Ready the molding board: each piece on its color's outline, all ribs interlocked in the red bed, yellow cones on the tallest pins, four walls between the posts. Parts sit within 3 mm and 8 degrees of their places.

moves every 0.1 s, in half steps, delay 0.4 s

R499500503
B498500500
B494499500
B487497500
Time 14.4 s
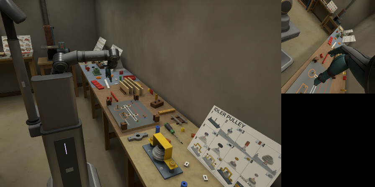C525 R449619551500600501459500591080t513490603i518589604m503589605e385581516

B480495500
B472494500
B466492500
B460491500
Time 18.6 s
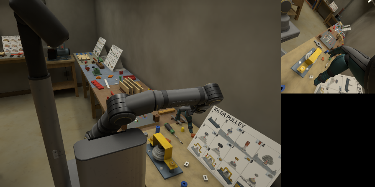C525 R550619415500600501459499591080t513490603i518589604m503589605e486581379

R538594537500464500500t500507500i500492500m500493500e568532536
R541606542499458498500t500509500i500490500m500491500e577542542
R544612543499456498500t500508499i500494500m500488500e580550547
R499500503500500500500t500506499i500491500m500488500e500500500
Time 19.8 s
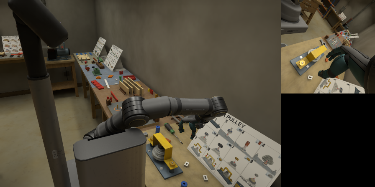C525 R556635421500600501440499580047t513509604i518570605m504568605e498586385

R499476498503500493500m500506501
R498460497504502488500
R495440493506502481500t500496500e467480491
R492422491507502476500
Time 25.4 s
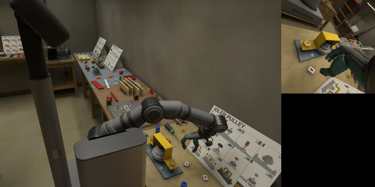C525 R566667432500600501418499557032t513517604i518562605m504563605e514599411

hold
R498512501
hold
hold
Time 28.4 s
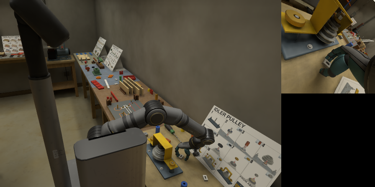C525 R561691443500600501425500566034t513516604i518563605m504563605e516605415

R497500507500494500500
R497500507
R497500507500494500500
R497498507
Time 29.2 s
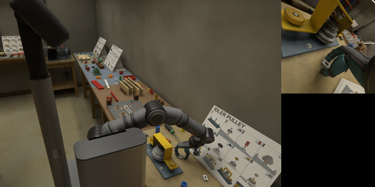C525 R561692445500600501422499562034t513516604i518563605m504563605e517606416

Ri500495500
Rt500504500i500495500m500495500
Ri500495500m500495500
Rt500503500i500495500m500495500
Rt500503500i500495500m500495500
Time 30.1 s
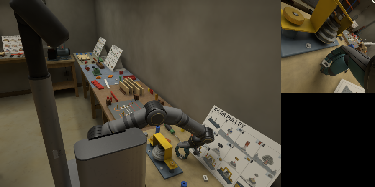C525 R561692445500600501421499562021t513521604i518555605m504555605e517606416

Rt500506499i500496498m500499499
Rt501512497i500494497m500498498
Rt501515496i499492497m500497498
hold
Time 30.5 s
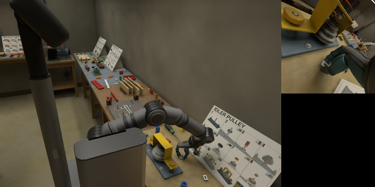C525 R561691445500600501421499562015t513522604i518550606m504551606e517606416

Ri499491497m500495498
hold
R498496501
R498486501
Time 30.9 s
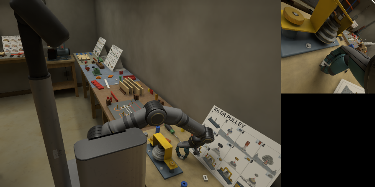C525 R561692445500600501421499562014t513523604i518549605m503550605e517606416

R499470503
R499448503
R499426506
R493404515
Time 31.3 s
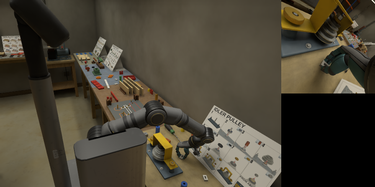C525 R561692445500600501421499562013t513524604i517549605m503550605e517606416

R483392528
R466400553500506500500
R451418577500510500500
R436446597500514500500
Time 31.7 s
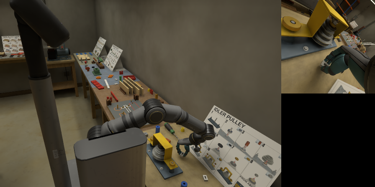C525 R561685445500600501421499562013t513524604i517549605m503550605e515603416

R429470609500516500500
R424486615498516501500
R422494619499518503500
R423496621501516502500
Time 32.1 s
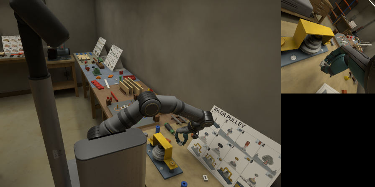C525 R557670451500600501423500564013t513524604i517549605m503550605e509594417

R423496621501516502500
R426498618500516500500
R426498618500516500500
R425498617500516500500
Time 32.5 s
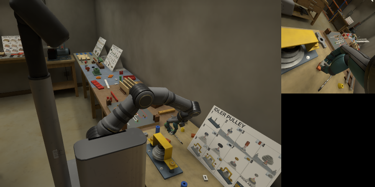C525 R546666468500600500429500570013t513524604i517549605m503550605e502588421

R425496617503516501500
R425496617503516501500
R423496618503516501500
R423498618500518500500
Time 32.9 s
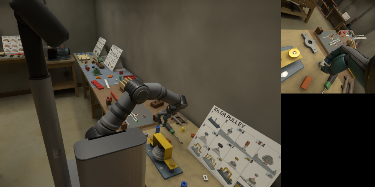C525 R535666487500600500435500576013t513524604i517549605m503550605e497586427

R423500618500518500500
R423500618500516500500m500496499
R425500617502516499500
R425500617503516501500
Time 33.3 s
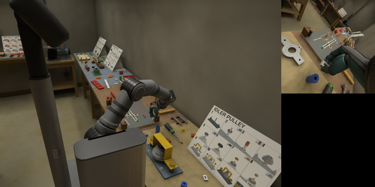C525 R523665505499600501442499581013t513524604i517549605m503550605e493586433

R426500616503516501500
R431510608501516502500
R439524595500516500500
R451538577
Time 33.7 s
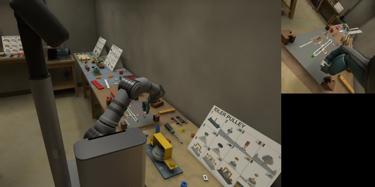C525 R511666523499600500449500586013t513524604i517549605m503550605e489589441

R464550561502508499500
R476560543
R484564530
R491558518
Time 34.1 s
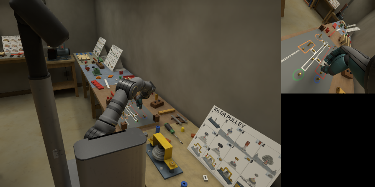C525 R502666538498600500456499590013t513524604i517549605m503550605e485594450

R493546512
R496528505
hold
hold
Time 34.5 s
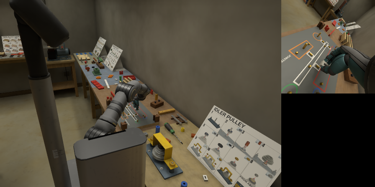C525 R496674548499600501460499592013t513524604i517549605m503550605e484602456

R500502500
hold
hold
hold
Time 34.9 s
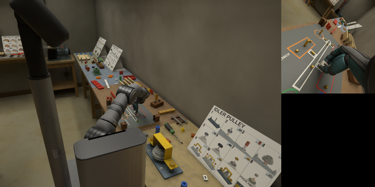C525 R495681550499600501460499592013t513524604i517549605m503550605e484605458

hold
hold
hold
R502500499
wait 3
R497502499501498502500
R496506501502496503500
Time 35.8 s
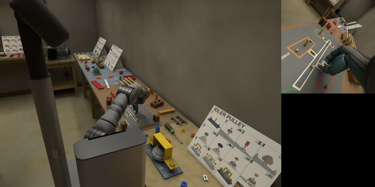C525 R495682550499600501460499592013t513524604i517549605m503550605e484605458

R496510501
R497512502502496503500
R498514501t500513496m501496498
R498514501
R500514500
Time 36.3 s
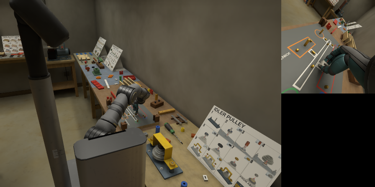C525 R495682549498600502459498591013t513524604i517549605m503550605e485605458

R498514501
hold
R500506500
R500502500
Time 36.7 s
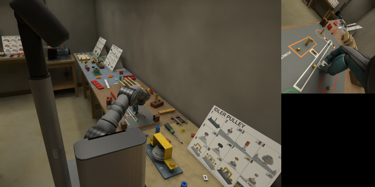C525 R495684550497600502458496591013t512524604i517549605m504550605e486607459

hold
hold
Rt501510498i500493498m500497499
Rt500503499i500498499m500499499
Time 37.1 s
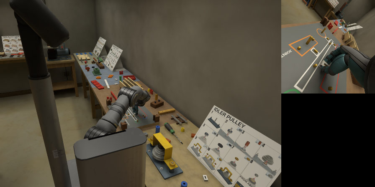C525 R495686550497600502458496591013t512524604i517549605m504550605e486608459

Rt500499500i500501500m500501500
Rt500499500m500501500
Rt500498500i500502500m500502500
Rt500498500i500503500m500503500
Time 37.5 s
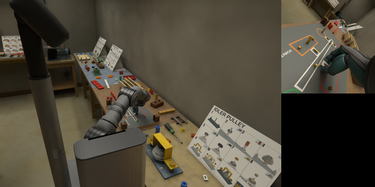C525 R495686550497600502458496591013t512524604i518549606m504550605e486608459

Rt500494500i500507500m500507500
Rt500492500i500511500m500510500
Rt501495500
Rt501498500
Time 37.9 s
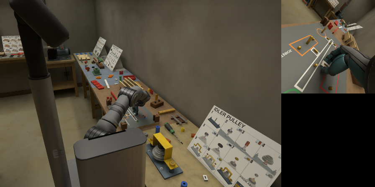C525 R495686550497600502458496591017t512522604i518551606m504552605e486608459

hold
hold
hold
R500490500
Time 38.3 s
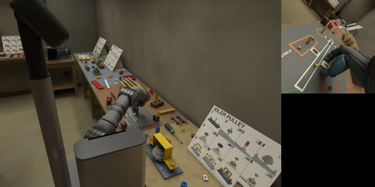C525 R495686550497600502458496591033t512515604i518561606m504561605e486608459

R500480500
R498466501
R497456499
R498452501
R500454500
R500468500
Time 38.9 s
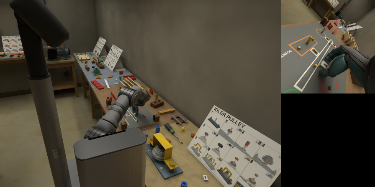C525 R495685550497600503458496591034t513516604i518563606m504563605e486608459

hold
hold
hold
hold
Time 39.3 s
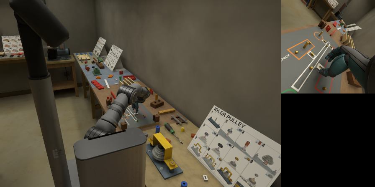C525 R495678550497600503458496591034t513516604i518563606m504563605e485604457

R505482494500506500500
R510464486500512500500
R520440472500522500500
R528426459498530501500
R538418442497538499500
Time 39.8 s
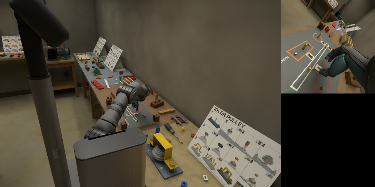C525 R495676550497600502458496591034t513516604i518563606m504563605e485603457

R546418430497542499500
R555430414497546499500
R562444402498546501500
R568464393498546501500
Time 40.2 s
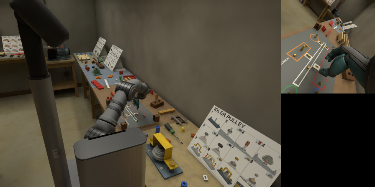C525 R497669546497600503466496594034t513516604i518563606m504563605e483597453

R570478389498546501500
R572488385497544499500
R572492385497544499500
R571492384497544499500
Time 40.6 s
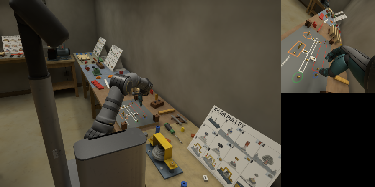C525 R505658534498600503489497599034t513516604i518563606m504563605e479584442

R571494384497544499500
R571494384497544499500
R572494383497544499500
R572494383497544499500
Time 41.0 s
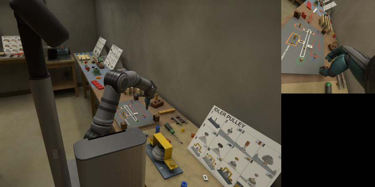C525 R516655517498600503514497599034t513516604i518563606m504563605e476576431

R571494381498544501500
R570492382498544501500
R568492383498544501500
R569492385497544499500
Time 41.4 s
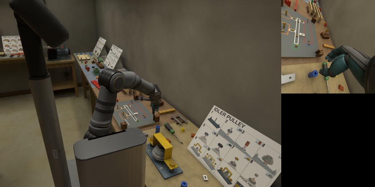C525 R527654498499600503537498593034t513516604i518563606m504563605e472572422

R569492385497544499500
R570492387497544499500
R570492387497544499500
R570496387497544499500
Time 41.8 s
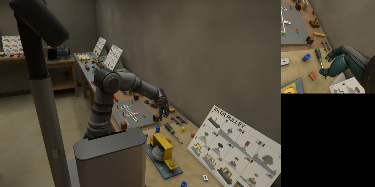C525 R538652480499600503558499582034t513516604i518563606m504563605e470571415

R572500385497544499500
R572508385497546499500
R572512385497546499500
R573518387497546499500
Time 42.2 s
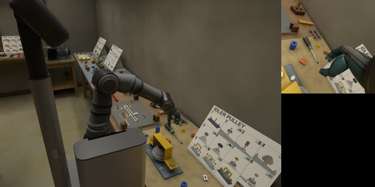C525 R548651464499600502573499568034t513516604i518563606m504563605e469570411

R574524389497544499500
R575530390499544498500
R574536392499544498500
R569544399499544498500
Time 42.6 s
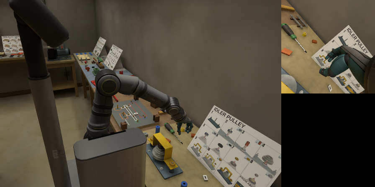C525 R560652444500600501589500546034t513516604i518563606m504563605e471570411

R563550408497544499500
R551560426497536499500
R541568443499526498500
R528576459499516498500
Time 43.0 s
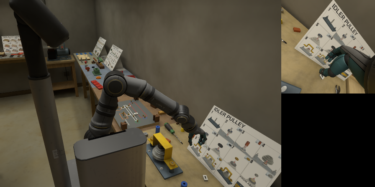C525 R570655429500600501596500526034t513516604i518563606m504563605e478573414

R517582472
R509584484
R504580492
R502566499
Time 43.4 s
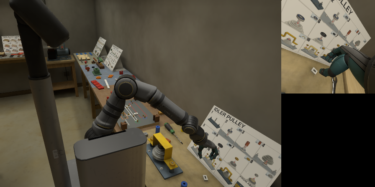C525 R581665414500600500600500503034t513516604i518563606m504563605e489577417

R498548501
R498528504
hold
R499504503
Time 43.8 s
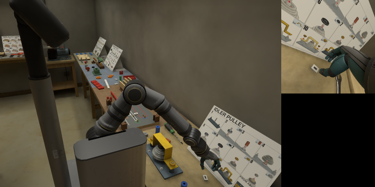C525 R583678410500600500600500500034t513516604i518563606m504563605e497582414

hold
hold
hold
R498510504
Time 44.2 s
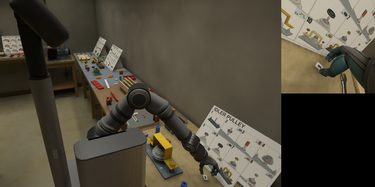C525 R583684410500600500600500500034t513516604i518563606m504563605e500584412

R498522504
R498530504
R499532503
R499530503
R499526503
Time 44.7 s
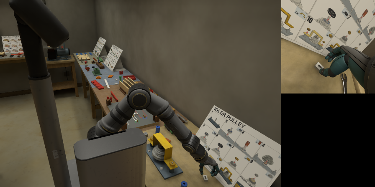C525 R583685410500600500600500500034t513516604i518563606m504563605e500584411

R498518504
hold
hold
Rt500503500i500496500m500497500
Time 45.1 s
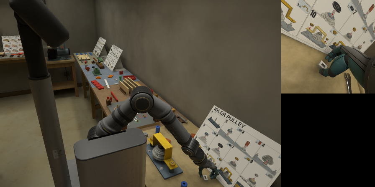C525 R583689410500600500600500500034t513516604i518563606m504563605e503586409

Rt500505500i500494500m500495500
Ri500494500
Rt500504500i500494500m500495500
Rt500504500i500494500m500495500
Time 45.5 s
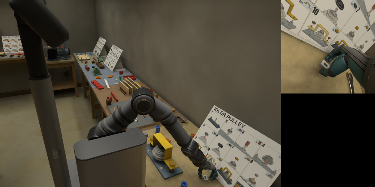C525 R583692410500600500600500500034t513516604i518563606m504563605e504587408

Ri500494500m500495500
Rt500504500i500494500m500495500
Rt500504500i500494500m500495500
Rt500499500i500498499m500495500
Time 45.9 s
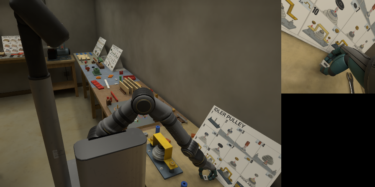C525 R583692410500600500600500500023t513521604i518556606m504557605e504587407

Ri500499499m500495500
Rt500506499i500494498m500499499
Rt501516496i499490497m500498498
Rt502524492i499485495m500496497
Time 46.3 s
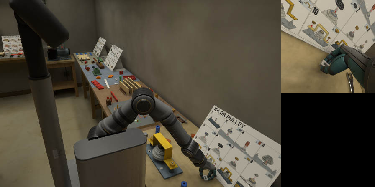C525 R583692410500600500600500500016t513523605i518551606m504552605e504587407

Rt502523492i499485494m500494497
Ri499484493
R498498501
R498486501t503522492
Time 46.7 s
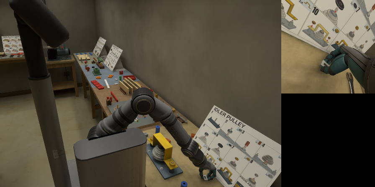C525 R583692410500600500600500500014t513523605i518549605m504550605e504587408

R498470501
R497446499
R497424499
R492402503
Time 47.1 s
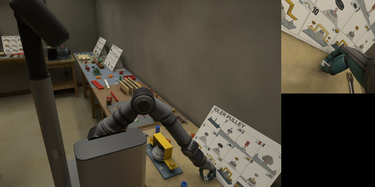C525 R583692410500600500600500500013t512524604i517549606m503550605e504587407

R487386509500498500500
R476380526500494500500
R464386544500486500500
R454402563500474500500
